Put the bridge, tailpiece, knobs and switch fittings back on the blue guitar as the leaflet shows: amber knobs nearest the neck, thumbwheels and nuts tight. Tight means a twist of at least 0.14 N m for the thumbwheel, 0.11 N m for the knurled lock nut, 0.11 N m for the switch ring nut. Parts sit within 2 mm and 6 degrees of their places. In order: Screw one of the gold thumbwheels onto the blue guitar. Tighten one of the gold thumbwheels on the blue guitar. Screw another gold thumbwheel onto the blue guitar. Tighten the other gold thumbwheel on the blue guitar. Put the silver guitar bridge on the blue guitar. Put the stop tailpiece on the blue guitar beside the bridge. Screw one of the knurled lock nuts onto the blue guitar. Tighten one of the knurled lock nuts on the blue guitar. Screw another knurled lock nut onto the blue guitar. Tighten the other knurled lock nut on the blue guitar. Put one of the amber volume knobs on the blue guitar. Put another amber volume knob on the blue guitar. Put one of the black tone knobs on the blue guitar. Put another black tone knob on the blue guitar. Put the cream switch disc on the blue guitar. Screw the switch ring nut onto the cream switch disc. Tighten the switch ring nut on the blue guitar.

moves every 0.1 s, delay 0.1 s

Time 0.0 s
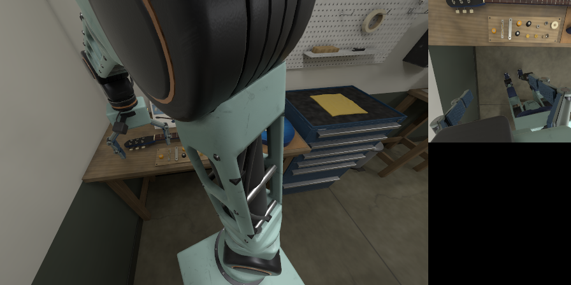C546 R441601339499600500591501542138e498503278 E475546

hold
B501498497
B505494490
B510487479
B514480469
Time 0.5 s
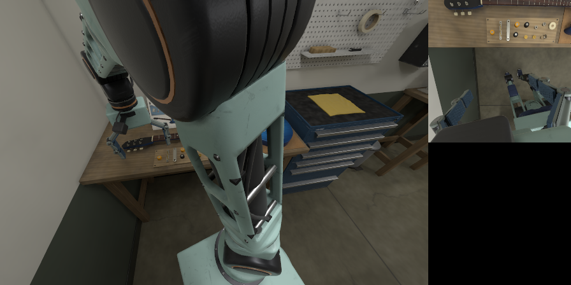C546 R441600339499600501591500542138e498503278 E475546

B517474460
B520471454
B522468449
B524465446
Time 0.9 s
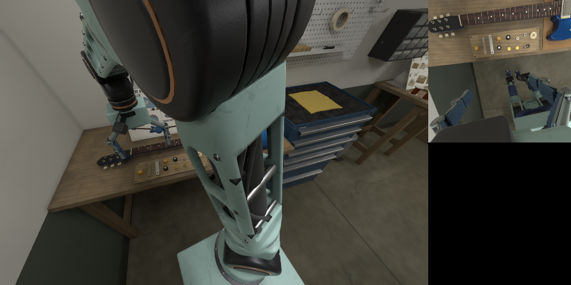C546 R441601339499600500591501542138e498503278 E475546

B525463443
B524464445
B522466447
B520470453
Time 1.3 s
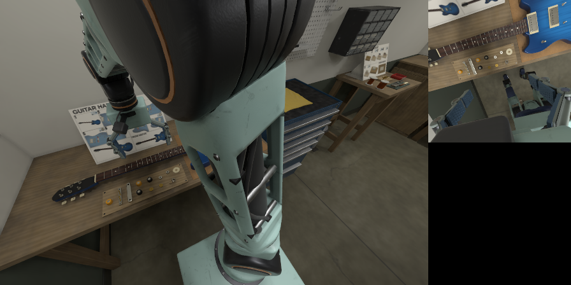C546 R441601339499600500591501542138e498503278 E475546

B518475459
B514480468
B510486477
B506492487
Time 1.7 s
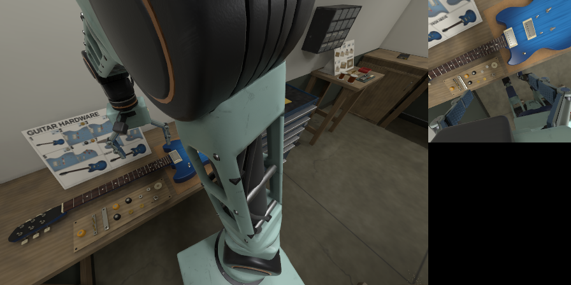C546 R441601339499600500591501542138e498503278 E475546

hold
hold
hold
hold
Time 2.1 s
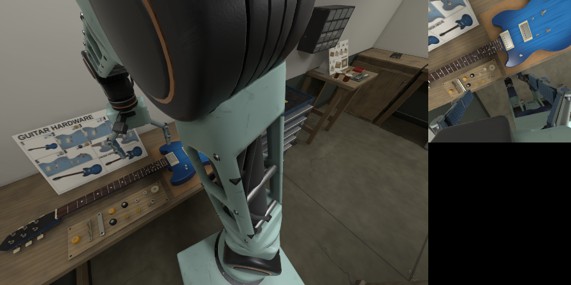C546 R441601339499600500591501542138e498503278 E475546

hold
E507499
E529497
E561494
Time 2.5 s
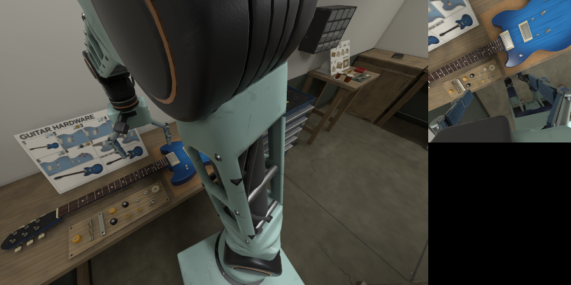C545 R445601341499600500592501539138e499503278 E477546

E592491
E612489
E615489
E598491
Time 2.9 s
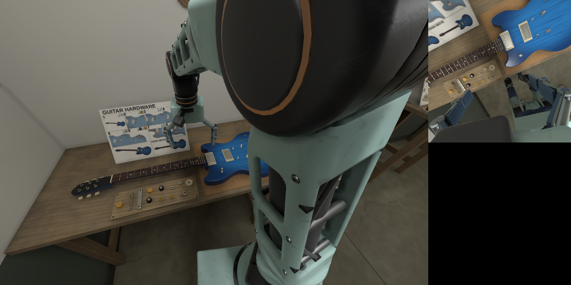C543 R496601353499600501600501496138e519504273 E502543

E566494
hold
hold
hold
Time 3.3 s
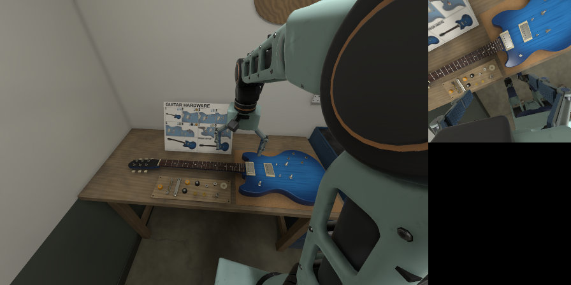C542 R524602351499600501597501474138e529505267 E515542

hold
hold
hold
R493506498500499500490
R486513497500499500478
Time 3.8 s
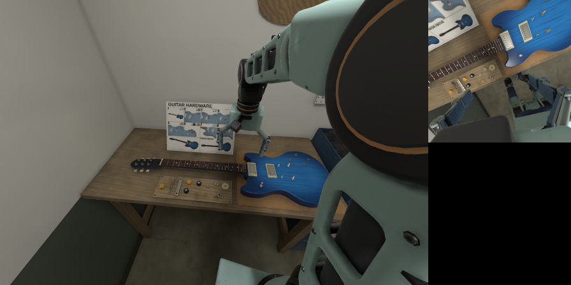C542 R523603350499600501597501474138e528505267 E515542

R482516497500498500500
R482516497500498500469
R481517496500498500500
R479519495500498500478
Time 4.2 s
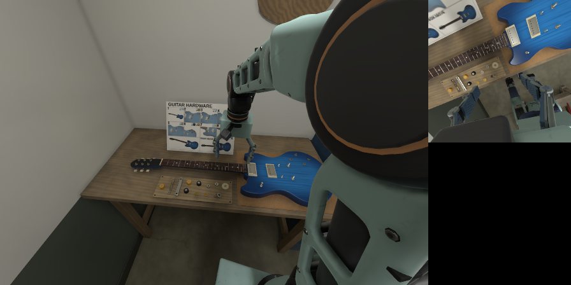C542 R515610349500600501597500477102e525506269 E515542

R477521494500498500500
R476524494500498501471
R475527493500497501500
R475529494500497500471
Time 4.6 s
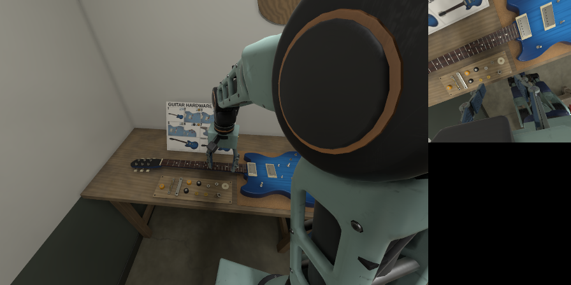C542 R505620346499600500598501480068e521507272 E515542

R476531494501497500500
R479531494501497500474
R483531494500497501500
R485529497500498501486
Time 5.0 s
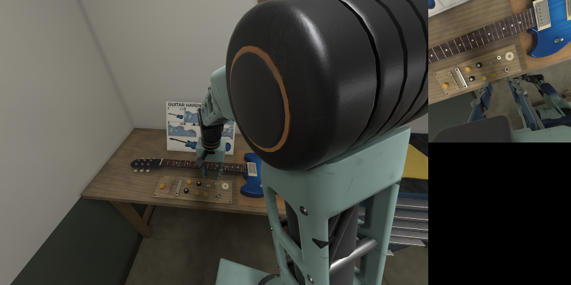C542 R496634344500600501599500485034e514511277 E515542

R489529498500498501500
R492528499500497500500
R495526499e486510511
R495524498501498501500e488509509
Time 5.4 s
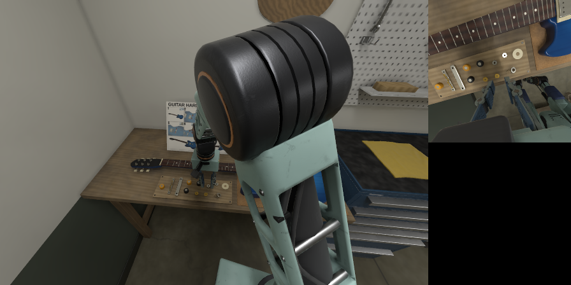C542 R492647343500600500599500488030e507515282 E515542

R496522498
R497519499500499500500
R498511499500499500500
R499503500
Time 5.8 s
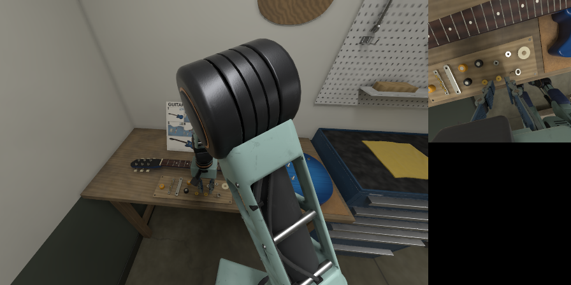C542 R490655342499600501599501490030e504518286 E515542

hold
hold
R499503500
R499506500
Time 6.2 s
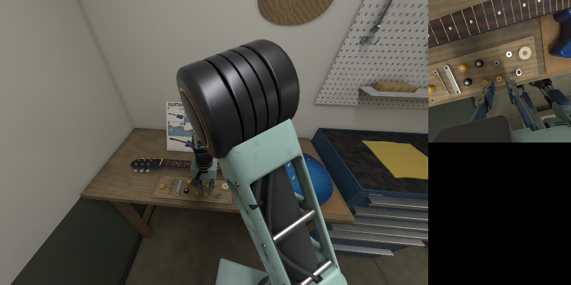C542 R490655343499600501600501490030e504519286 E515542

R499509500
R499511501
R500512501
R500512501
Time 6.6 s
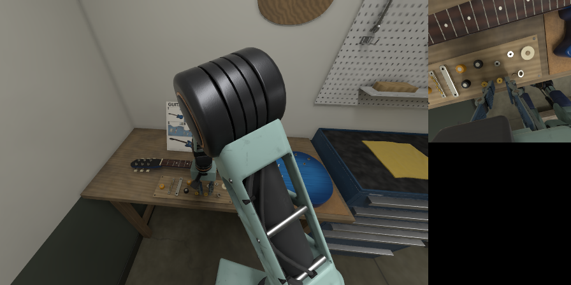C542 R490660343499600501600501490030e502521289 E515542

R499510501
R498508501
R499504500
R500501500
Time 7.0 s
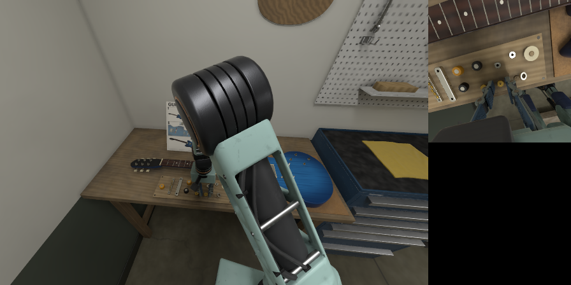C542 R490663343499600501600501490030e501523291 E515542

hold
hold
R500500500500500500495
R501499499500500500493
hold
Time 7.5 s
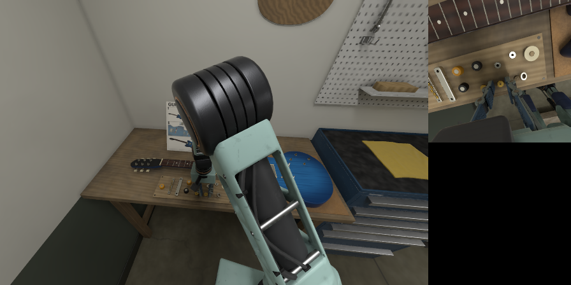C542 R490663343499600501600501490024e502523291 E515542

R501499499
hold
hold
R500500500499500500491
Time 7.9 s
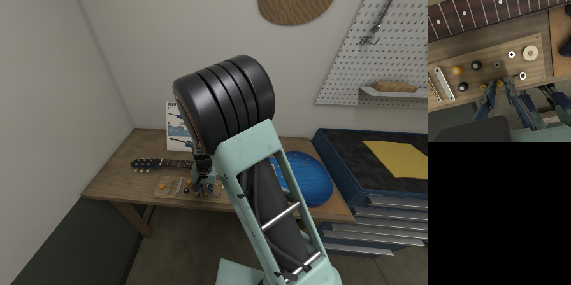C542 R490663343499600501600501490023e502522291 E515542

R501500500
R501501500
R501501500500500500496
hold
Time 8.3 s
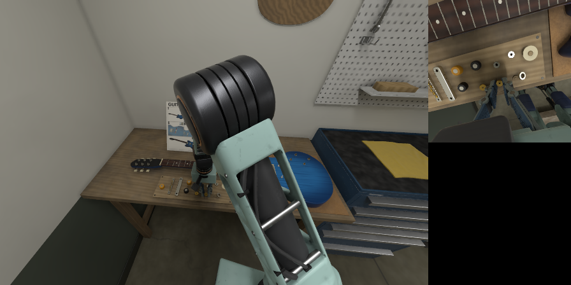C542 R490663343499600500600501490016e502523291 E515542

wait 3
R500499500500500500490
R501496500
R500493500
R500491500
